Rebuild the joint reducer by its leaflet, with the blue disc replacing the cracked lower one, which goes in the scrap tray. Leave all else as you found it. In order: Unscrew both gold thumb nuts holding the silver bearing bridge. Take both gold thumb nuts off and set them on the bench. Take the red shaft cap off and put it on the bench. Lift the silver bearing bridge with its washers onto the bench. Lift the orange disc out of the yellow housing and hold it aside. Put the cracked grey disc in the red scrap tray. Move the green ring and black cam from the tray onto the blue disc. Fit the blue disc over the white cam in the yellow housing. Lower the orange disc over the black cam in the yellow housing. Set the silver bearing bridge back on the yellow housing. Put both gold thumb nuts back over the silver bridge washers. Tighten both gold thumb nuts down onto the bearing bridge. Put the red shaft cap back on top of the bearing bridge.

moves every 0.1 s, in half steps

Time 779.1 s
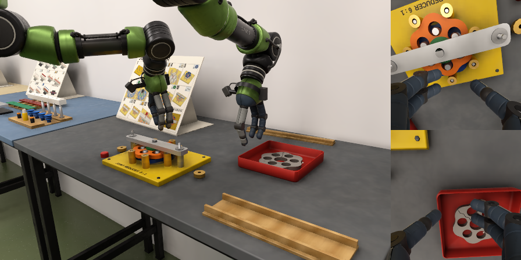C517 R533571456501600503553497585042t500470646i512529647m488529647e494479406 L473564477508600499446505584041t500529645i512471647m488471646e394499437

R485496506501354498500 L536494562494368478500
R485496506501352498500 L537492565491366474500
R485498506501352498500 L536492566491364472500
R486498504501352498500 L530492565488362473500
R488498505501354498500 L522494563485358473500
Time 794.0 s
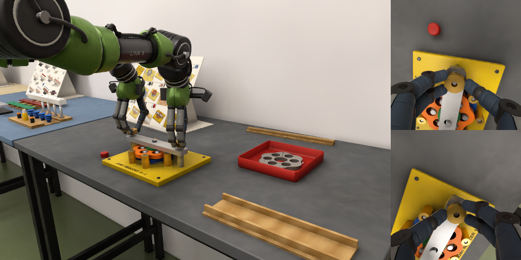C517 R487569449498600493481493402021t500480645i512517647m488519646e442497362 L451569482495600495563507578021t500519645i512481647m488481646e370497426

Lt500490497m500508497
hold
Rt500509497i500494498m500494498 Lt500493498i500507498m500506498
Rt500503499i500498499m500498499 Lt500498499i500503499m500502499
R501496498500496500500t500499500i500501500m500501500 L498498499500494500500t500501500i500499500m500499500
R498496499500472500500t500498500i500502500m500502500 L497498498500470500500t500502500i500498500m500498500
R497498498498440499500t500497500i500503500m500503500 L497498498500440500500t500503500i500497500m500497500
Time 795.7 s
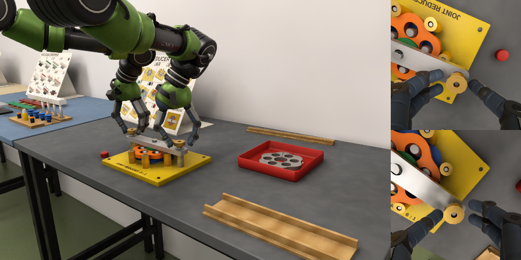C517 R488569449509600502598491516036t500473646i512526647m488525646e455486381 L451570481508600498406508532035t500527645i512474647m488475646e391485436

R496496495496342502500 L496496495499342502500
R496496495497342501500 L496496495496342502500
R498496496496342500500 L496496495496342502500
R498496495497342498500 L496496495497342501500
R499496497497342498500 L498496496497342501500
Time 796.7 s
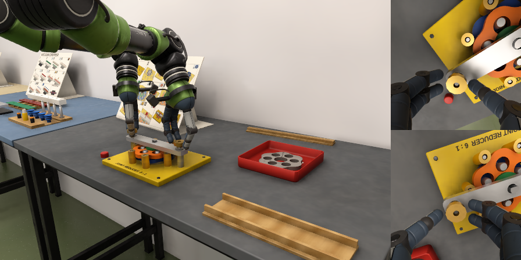C517 R487569449494600506433491574036t500473646i512526647m488525646e446488381 L451570481497600507525508404035t500527645i512474647m488475646e383487442

R501498498500340496500 L501498498499342497500
R501498498502342497500 L501498498499342497500
R501498498502342497500 L501496498502342497500
R500496500504346498500 L501496498502344497500
R502496501504362498500 L503496499502360497500
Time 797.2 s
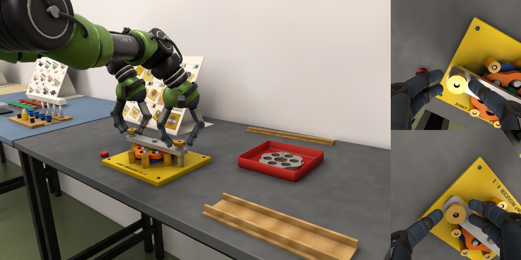C517 R487569448491600497403491476036t500473646i512526647m488525646e440495368 L450570481491600501597509476035t500527645i512474647m488475646e371495432

R502496501505384496500 L504496500503384495500
R503498502505424496500 L504498500503424495500
R502498501504458498500
hold
hold
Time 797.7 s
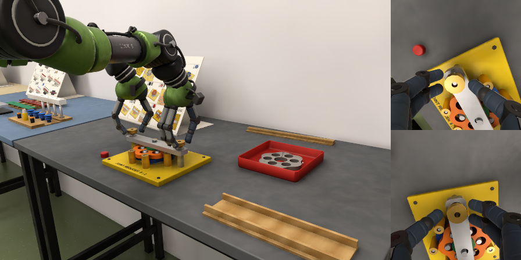C517 R488569449495600495428493431036t500473646i512526647m488525646e440497363 L451569481494600498596507528035t500527645i512474647m488475646e368497428

hold
hold
R499500497t500505500i500495500m500496500 L498498496t500496500i500505500m500504500
R499502497i500494500 L497500498501500503500t500495500i500506500
Rt500505500m500495500 L497500498t500495500m500504500
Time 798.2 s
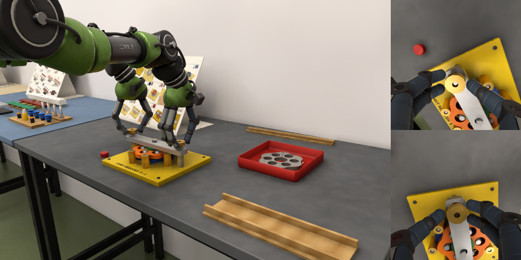C517 R488569449495600495429493430028t500477646i512522647m488522646e440497363 L451570481493600498596507529028t500523645i512478647m488478646e368497427

R498500499t500505500i500494500m500495500 Lt500495500i500506500m500504500
Rt500505500i500494500m500495500 Lt500499500i500506500m500504500
R498498499500504500500t500501500i500494500m500501500 L497498498500504500500t500501500i500506500m500504500
R498498499500528500500t500503499i500498499m500498499 L498498496500528500500i500501499m500504500
R498500496500560500500t500510496i500494497m500493497 L498498496500558500500i500500499m500505500
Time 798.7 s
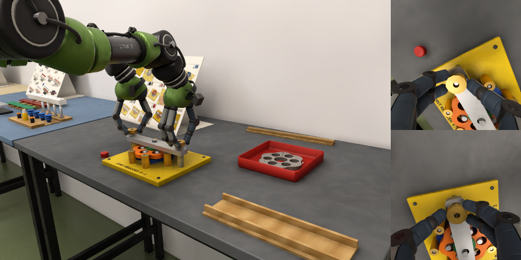C517 R488569449494600495424493435023t500479646i512518647m488521646e440497363 L450570481492600499597508522024t500523646i512482647m488482646e368497428

R498500496500598500500t500513495i500492496m500490497 L499500497500596500500m500505500
R498500496500626500500t500514495i500491497m500490497 L499500497500626500500t500495499i500505499m500501500
R498498496500646500500t500515494i500491497m500490497 L499498497498646499500t500488496i500510497m500504498
R499498497499656497500t500516494i500490497m500489497 L499498497498654496500t500482493i500514495m500508496
R499498497499658497500t500517493i500489496 L499496497497658498500m500510496
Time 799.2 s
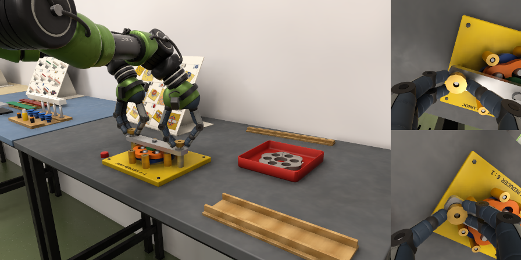C517 R487570448492600502402491517020t500481645i512517646m488519646e441494371 L450570481493600506579509439020t500521645i512483646m488485646e373494434

R498498499498660496500t500516494 L499496497497658498500i500514495
R498498499497660498500m500488496 L499496497497660498500
R498496499497660498500 L499496497496660500500t500485495
R498496499497658501500 L498496496497658501500
R498496499497658501500 L498496496498658503500
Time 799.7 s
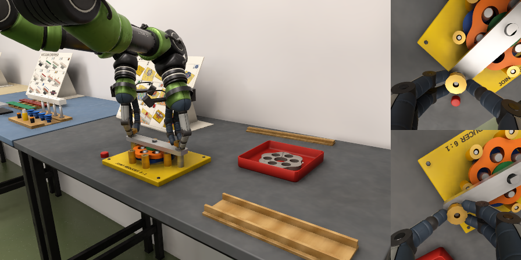C517 R487570448498600508469492595020t500481645i512517646m488519646e448486385 L450570481503600509484509402020t500521645i512483646m488485646e386486443

R498496499497658501500 L498496496498658503500
R498496499499660502500 L498494496498658503500
R500496500499660502500 L498496496498658503500
R500496500499660502500 L498496496500658504500
R500496500499660502500 L498496496502660504500
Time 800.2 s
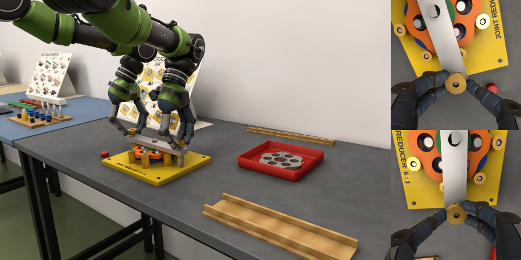C517 R487570449506600505568492573020t500480645i512516646m488518646e455481388 L450570482509600502406509467020t500521645i512483647m488485646e394480443

R501498498501660503500 L497496498502660504500
R501498498501660503500 L497496498502660504500
R501498498502660504500 L497496498502660504500
R501498498503660502500 L497496498503660502500
R501498498503660502500 L497496498503660502500
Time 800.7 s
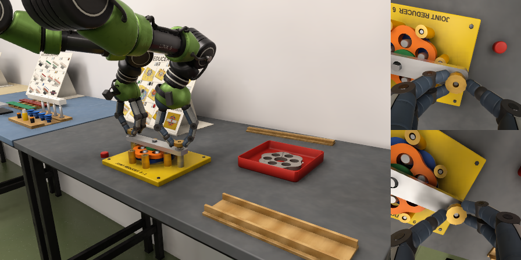C517 R487570449508600497596492474020t500480645i512516646m488518646e454488378 L451570482506600493427509567020t500521645i512483647m488484646e388487434

R501498498502660501500 L497496498504658500500
R502498497502660501500 L497496498504658500500
R502498497503660499500 L497496498505658498500
R500498496504656500500 L497496498505656498500
R500498496505640498500 L496496500504640498500
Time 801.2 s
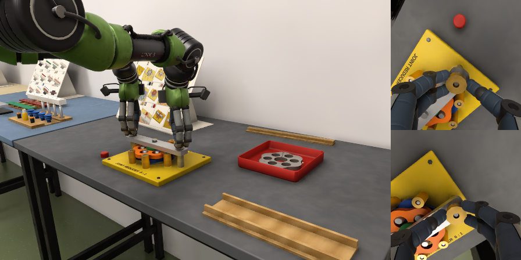C517 R487570449501600491523491403020t500480645i512516646m488518646e445495366 L451570481497600491524510597020t500521645i512483646m488485646e375495427

R499498497505616498500 L497496501504616498500
R499498497504578498500 L497496501505578496500
hold
hold
R498498499501506498500 L497496501501506498500
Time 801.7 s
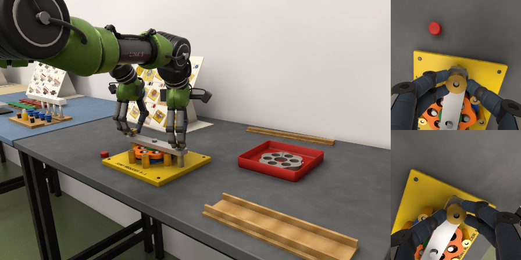C517 R487570449498600493481493402020t500480645i512516646m488518646e441497362 L451570481495600494562507578020t500521645i512483646m488485646e370497426

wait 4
L496496502
R497496498
R495496497
hold
hold
hold
Rt500509497i500495498m500495498 L496494502t500492498i500507498m500505498
R497494498500496500500t500501500i500499500m500499500 L496494502501494498500t500499500i500501500m500501500
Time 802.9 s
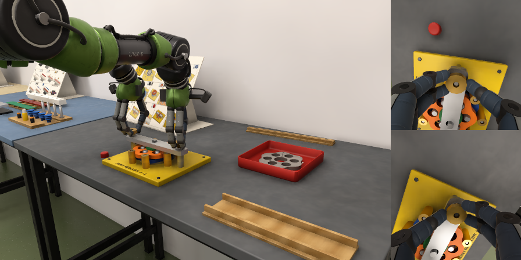C517 R487570449498600493480493402021t500480645i512517646m488519646e441497362 L451570481495600494563508577021t500522645i512483647m488484646e369497426

R495494497500472500500t500498500i500501500m500501500 L496494502501470498500t500501500i500499500m500499500
R495496497500440500500t500498500i500503500m500503500 L495494502500440500500t500503500i500498500m500498500
R495496497500402500500t500497500i500504500m500504500 L495496502500402500500t500503499i500496499m500497499
R496498500500374500500t500496500i500507500m500505500 L497498501500374500500t500505500i500493500m500492500
R497498501500356500500t500496499i500506500m500504500 L500498500502354501500t500505500m500492500
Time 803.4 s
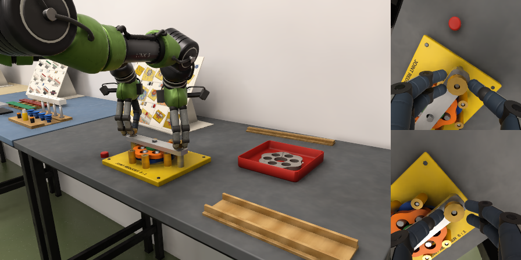C517 R487569448502600492523492403030t500475646i512521646m488522646e444496364 L450570481498600491524509597030t500526645i512479646m488480646e373496426

R499498502502346501500m500503500 L499498502503346502500t500503500m500494500
R499496502501342503500t500499500 L499496502503342502500t500499500i500498500
R497496501501342503500t500501500i500501500 L497496501503342502500
R496496500501342503500 L496494500502342504500
R495496497499342502500t500501500 L496496500501342503500
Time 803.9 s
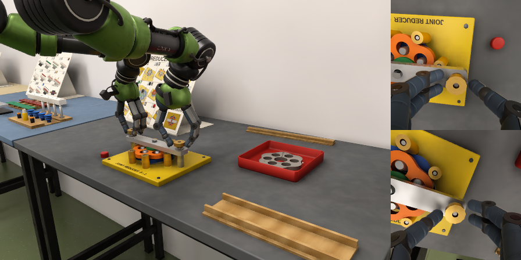C517 R487570449508600499598492483035t500473645i512525646m488525646e452490375 L450570481507600495420508560036t500527645i512475647m488474646e386489432

R496496495498342503500 L495496497501342503500
R496496495496342502500 L495496497499342502500
R496496495496342502500 L495496497499342502500
R498496496497342501500 L495494497497342501500
R498494496497342501500 L496496495497342501500
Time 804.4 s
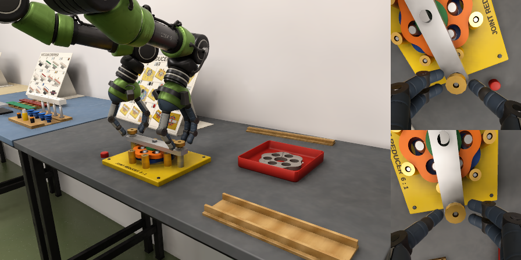C517 R487570449505600507561492579035t500473645i512525646m488525646e456482387 L450570481508600504410509458036t500527645i512475647m488474646e394481441

R498494495498342499500 L496496495497342501500
R498496495498342499500 L498496496497342501500
R498498495497342498500 L500496496496342500500
R500498496498340496500 L498498495497342498500
R501496498499340497500 L500498496497342498500
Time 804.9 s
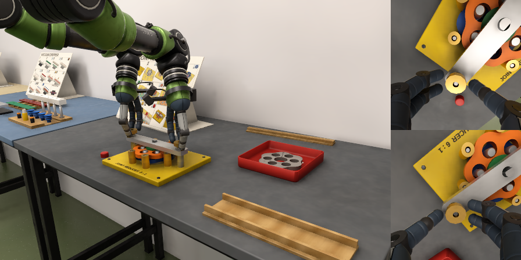C517 R487569449496600507460492591035t500473645i512525646m488525646e449485386 L450570481500600508493508401036t500527645i512475647m488474646e388484444

R501496498499340497500 L499498497499342497500
R501496498499342497500 L502496497499340497500
R501498498500342496500 L501496498499340497500
R501498498502342497500 L501496498499340497500
R501498498502342497500 L501498498500342496500
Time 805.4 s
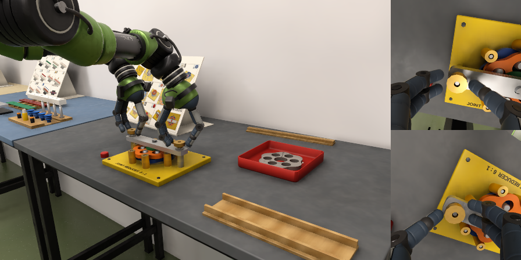C517 R487569449491600501402491518035t500473645i512525646m488525646e442493373 L450570481492600505579509439036t500527645i512475647m488474646e375493436

R500498500504344498500 L501498498502346497500
R502498501504360498500 L503498499502362497500
R503496502506384497500 L504496500503384495500
R503496502505424496500 L504496500503424495500
R503496502504460498500 L503498499502458497500
